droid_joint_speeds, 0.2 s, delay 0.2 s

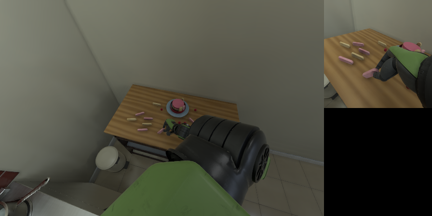R joints -35 30 112 -34 72, 334 -288 960, 27 32 -91, 80 -60 3, 2, tips 15 33 124, 16 56 126, 6 44 67, -10 41 59. Torso joints 944. Base. Camera 102 -50 1689, 42 -39 -82, -68 -73 0

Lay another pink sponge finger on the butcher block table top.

[0.12, -0.16, -0.44, 0.32, -0.13, 1.00, 0.004, -0.006, 0.004, -0.001, 0.007, 0.004, 0.000, 0.000, 0.006, 0.000, 0.000, 0.000, 0.000, 0.000, 0.000, 0.00]
